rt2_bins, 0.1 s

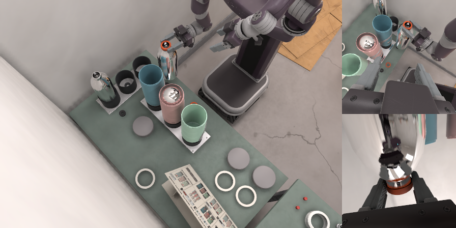R 499 -198 407, 98 -20 -3, 20 98 0, 50. L 435 43 624, 24 -57 -79, -92 -39 0, 72. Base. Camera 1001 409 1574, -22 -27 -94, -71 70 -4

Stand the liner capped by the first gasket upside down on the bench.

0 126 132 127 128 128 128 146 128 128 128 128 128 128 60 128 128 128
